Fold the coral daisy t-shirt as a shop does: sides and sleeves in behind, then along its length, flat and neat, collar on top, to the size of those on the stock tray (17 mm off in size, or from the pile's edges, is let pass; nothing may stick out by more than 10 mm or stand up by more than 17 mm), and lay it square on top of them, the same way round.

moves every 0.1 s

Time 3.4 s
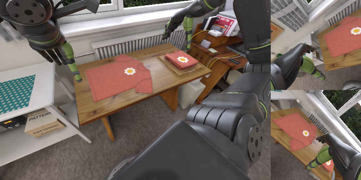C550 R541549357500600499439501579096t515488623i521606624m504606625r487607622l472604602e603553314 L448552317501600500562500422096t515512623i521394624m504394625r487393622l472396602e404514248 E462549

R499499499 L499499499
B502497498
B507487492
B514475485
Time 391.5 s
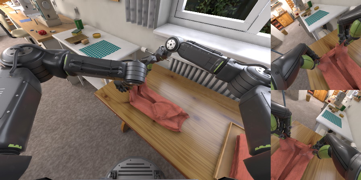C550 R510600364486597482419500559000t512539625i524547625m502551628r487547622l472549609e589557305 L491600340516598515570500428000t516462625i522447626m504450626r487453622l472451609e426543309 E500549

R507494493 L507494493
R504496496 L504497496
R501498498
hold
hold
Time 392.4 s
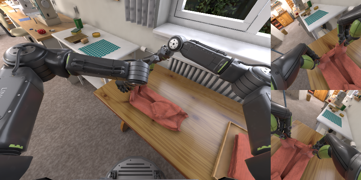C550 R512599362487597481419500559000t512539625i524547625m502551628r487547622l472549609e592557304 L493599339517598515570499428000t516462625i522447626m504450626r487453622l472451609e428542309 E500549

B472468500
B466461500
B463457499
B462457499
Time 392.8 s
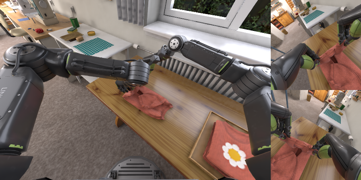C550 R512598363486597482419500559000t512539625i524547625m502551628r487547622l472549609e592557304 L493599339516598515569500428000t516462625i522447626m504450626r487453622l472451609e428542310 E500549

L498500501500500500500 B465460500
B470466500
L497500501 B478475500
B487485500
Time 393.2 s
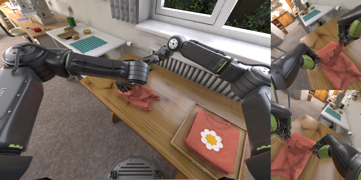C549 R511599364486597482419499559000t512539625i524547625m502551628r487547622l472549609e590557306 L492599340516598515569500428000t516462625i522447626m504450626r487453622l472451609e427543311 E500549

R497500501500500499500
hold
hold
hold
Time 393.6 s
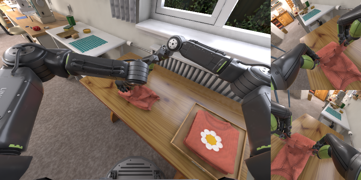C550 R512599363487597482419500559000t512539625i524547625m502551628r487547622l472549609e591557304 L493599339516598515569499428000t516462625i522447626m504450626r487453622l472451609e428543309 E500549

hold
hold
hold
hold
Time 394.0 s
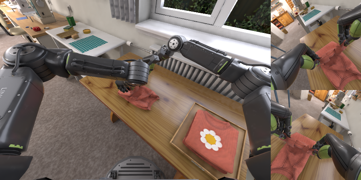C550 R512599363487597482419500559000t512539625i524547625m502551628r487547622l472549609e591557304 L493599339516598515569500428000t516462625i522447626m504450626r487453622l472451609e428543310 E500549

hold
hold
R498495500 L497495500
R495492503 L494491502e494487497
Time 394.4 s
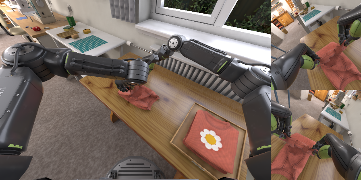C550 R511598364487597482419500559000t512539625i524547625m502551628r487547622l472549609e591557305 L492598340516598515569500428000t516462625i522447626m504450626r487453622l472451609e427542310 E500549

R493489505 L492489505e495482496
R491487505 L491488506e493487496
R490486506 L490487506e491491496
R489486508 L489486507
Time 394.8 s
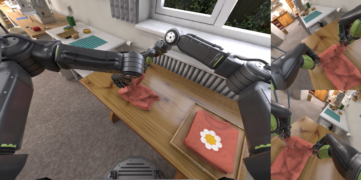C550 R507593367487597482419500559000t512539625i524547625m502551628r487547622l472549609e586554307 L488593343516598515569500428000t516462625i522447626m504450626r487453622l472451609e424536308 E500549

R488485509 L488485508
R487486509 L487486509
R487486510 L486486509
R487487510 L486487509
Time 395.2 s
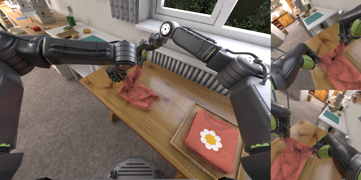C550 R502587371487597482419500559000t512539625i524547625m502551628r487547622l472549609e579551310 L482587347516597515569500428000t516462625i522447626m504450626r487453622l472451609e419534306 E500549

R487488510 L486488509
R487489510 L486489509
R489490509 L488491508
R490491508 L489492507
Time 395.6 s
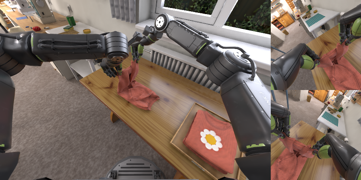C550 R497584375487597482419500559000t512539625i524547625m502551628r487547622l472549609e569549312 L477584351516597515569500428000t516462625i522447626m504450626r487453622l472451609e414533303 E500549

R492493507 L490493506
R493495504 L492494505
R496497502 L496496502
hold
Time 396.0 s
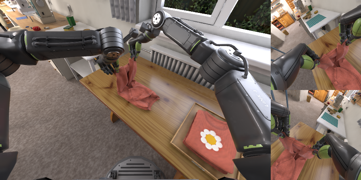C550 R494582378487597482419500559000t512539625i524547625m502551628r487547622l472549609e564547313 L474582353516597515569500428000t516462625i522447626m504450626r487453622l472451609e412532302 E500549

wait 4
R501498499
L501499499
hold
R501499499
hold
hold
L501499498
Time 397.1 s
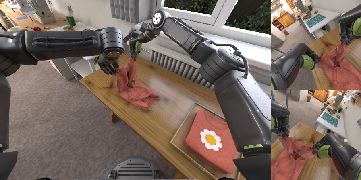C550 R494582378487597482419500559000t512539625i524547625m502551628r487547622l472549609e564547313 L474582353516597516569500428000t516462625i522447626m504450626r487453622l472451609e412532302 E500549

R501499498 B501501500
R503499497 L502499497 B502502500
R504499496 L503499496 B502503500
R504499496 L504499496 B503504500
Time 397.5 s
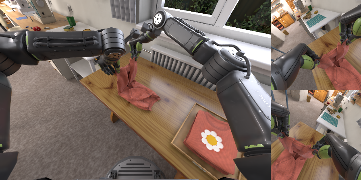C550 R495582377487597482419500559000t512539625i524547625m502551628r487547622l472549609e565547312 L475582352516597516569500428000t516462625i522447626m504450626r487453622l472451609e413532302 E500549

R505499494 L505498494e505497501 B504505500
R505499494 L506499494e505496501 B505506500
R507499493 L506499494 B506506500
R507498493 L506499493 B507507500
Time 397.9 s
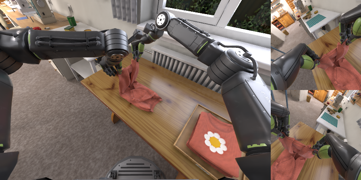C550 R498581375487598482419500559000t512539625i524547625m502551628r487547622l472549609e570548312 L478582350516597516569500428000t516462625i522447626m504450626r487453622l472451609e415531303 E500549

R508499492 L508499492 B507508500
R509499491 L509499491 B508509500
R509499490 L510499490 B508510500
R510499490e514500496 L510499490 B509510500
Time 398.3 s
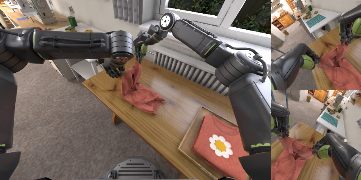C550 R501581372487598482419500559000t512539625i524547625m502551628r487547622l472549609e576549310 L481582347516597516569500428000t516462625i522447626m504450626r487453622l472451609e417531304 E500549

R511499490e515498495 L510499490 B509511500
R511498489 L511498490 B510511500
R511498489 L511498489 B510512500
R511499489 L511499489 B511512500
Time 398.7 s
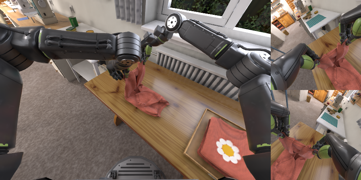C550 R507581367487598482419500559000t512539625i524547625m502551628r487547622l472549609e584548307 L487581342516597516570500428000t516462625i522447626m504450626r487453622l472451609e422530305 E500549

R512499488 L512499488 B511512500
R512499488500499500500 L512499488 B511512500
R513499488 L512499488 B511513500
R512499488 L512499488e513496502 B511513500
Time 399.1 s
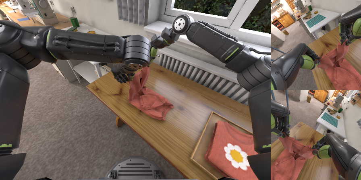C550 R513581363487598482419500559000t512539625i524547625m502551628r487547622l472549609e591549304 L492581337516597515569500428000t516462625i522447626m504450626r487453622l472451609e427529306 E500549

R511499488 L511499488 B511512500
R511498488 L511499488 B511512500
R512499489 L512499489 B510512500
R512499489 L512499489 B510512500
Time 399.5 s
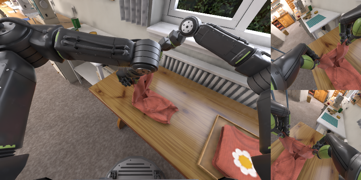C550 R518581358487597482419500559000t512539625i524547625m502551628r487547622l472549609e597549301 L498581333516597515569500428000t516462625i522447626m504450626r487453622l472451609e433528307 E500549

R511498489 L511499488 B510512500
R510498489 L510499489 B510512500
R509499490 L509499490 B510511500
R509499490 L509499491 B509510500
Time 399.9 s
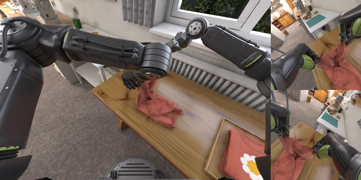C550 R523581354487598482419500559000t512539625i524547625m502551628r487547622l472549609e603550297 L503581329516597515569500428000t516462625i522447626m504450626r487453622l472451609e438528308 E500549

R509499491 L509499491 B508509500
R508499491 L508499491 B508509500
R507499492 L507499492 B507508500
R506499493 L506499493 B506508500
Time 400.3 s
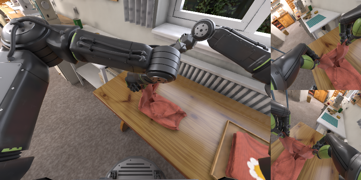C550 R527581351487597482419500559000t512539625i524547625m502551628r487547622l472549609e606550294 L506581325516598515570500428000t516462625i522447626m504450626r487453622l472451609e442528308 E500549

R505499493 L505499493 B506507500
R505498494e506497494 L505499493 B505506500
R504499496 L504499495 B504504501
R503498496 L503498496 B504504500
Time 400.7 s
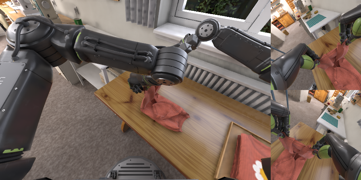C550 R529581349487597482419500558000t512539625i524547625m502551628r487547622l472549609e609549292 L509580323516597515570500428000t516462625i522447626m504450626r487453622l472451609e445528308 E500549

R502498496 L502498497 B503503500
L500500498
R500499498 B501501500
L500499497
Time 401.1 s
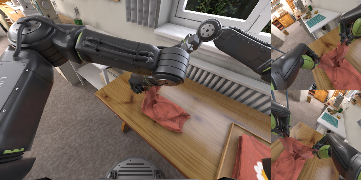C550 R530580348487597482419500559000t512539625i524547625m502551628r487547622l472549609e609549292 L509581323516598515570500428000t516462625i522447626m504450626r487453622l472451609e446528309 E500549

hold
hold
hold
hold
R496501501 L496502501e497497499
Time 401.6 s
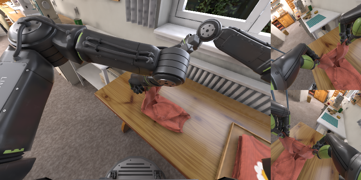C550 R530581348487597482419500558000t512539625i524547625m502551628r487547622l472549609e609549292 L509581323516598515570500428000t516462625i522447626m504450626r487453622l472451609e446528309 E500549

R493504503 L493505503e495494498
R492507505 L491506505e492493498
R491508506 L490507507e492489496
R489509507 L489509508e492490496
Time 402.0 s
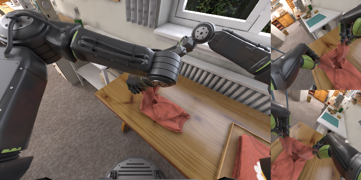C550 R527583350487597482419500558000t512539625i524547625m502551628r487547622l472549609e606550294 L507583325516598515570500428000t516462625i522447626m504450626r487453622l472451609e443524307 E500549

R488510509 L488510508t501476490i498517493m501507496e489498499
R487511510 L487510509t501478491i498516494m501506497e489504501
R486512510 L487512510
R486513510 L486513511
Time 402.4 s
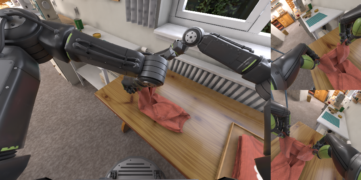C550 R521589355487597481419500558000t512539625i524547625m502551628r487547622l472549609e602552298 L501589330516598515570500428000t516461625i521446627m505450626r487453622l472451609e438525307 E500549

R485514511 L485514511
R485514511 L485514512
R484514512 L485515512
R484515512 L484515512
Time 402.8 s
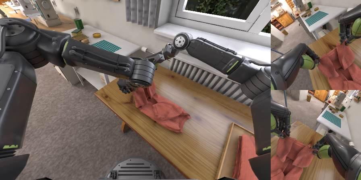C550 R515596360487597482419500558000t512539625i524547625m502551628r487547622l472549609e595556302 L495596335516598515569500428000t516461625i521446627m505450626r487453622l472451609e432529308 E500549

R484517511 L484516512
R484516512 L484516512
R484516512 L485516512
R485516511t505526489i495489495m502489494 L485515512
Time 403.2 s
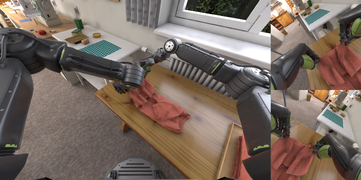C550 R508603365487597481419500558000t512539625i524547625m502551628r487547622l472549609e587559306 L488603341516598515569500428000t516461625i521446627m505450626r487453622l472451609e426534308 E500549

R485516511t506530487i495487494m502488494 L485516511
R486515511t506529487 L486515511
R486515510t506524491i499487495m504490495 L486515511
R487515509 L487514510
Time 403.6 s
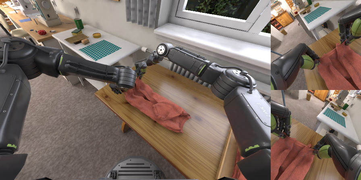C550 R502611370487597482419500558000t511539625i519549625m501551627r487547622l472549609e578563309 L482611346516598515569500428000t516461625i521446627m505450626r487453622l472451609e422538308 E500549

R488514508 L488514509
R490513508 L490514509
R491513507500501499500 L491513508
R492512506 L493512506500500499500
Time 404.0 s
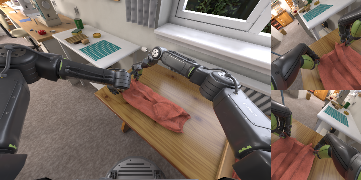C550 R497617374487597481419501559000t510538625i517549625m505552628r487547622l472549609e570566311 L477617350516598515569500428000t516461625i521446627m505450626r487453622l472451609e419543307 E500549

R492511505 L493511505
R494509504500500499500 L494509505500500499500
R496507503 L495508504
R497504501
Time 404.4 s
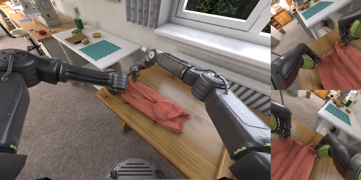C550 R494621376488597481419502559000t510538625i518549625m505552628r487547622l472549609e564568311 L475622352517597515569498428000t516461625i521446627m505450626r487453622l472451609e417546307 E500549

hold
L500499499
hold
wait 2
R500499500t506522492i502489496m500492495r500502500l499502501
